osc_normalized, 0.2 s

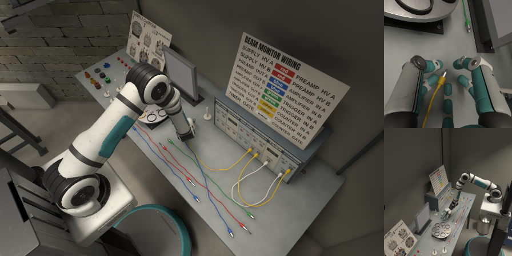R 599 193 31, 40 60 -69, 67 -71 -22, 43, tips 0 -29 147, 28 -9 147, 17 23 147, -17 24 146, -25 -11 146. Base. Camera 186 -435 1064, 34 46 -82, 74 -67 -7

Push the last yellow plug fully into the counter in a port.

[0.003, -0.003, -0.019, 0.000, 0.000, 0.000, 0.64, 0.000, 0.045, 0.000, -0.044, 0.019, 0.000, -0.025, -0.038, 0.000, 0.031, -0.038, 0.000, 0.047, 0.015, 0.002, 0.000, 0.000, 0.000]
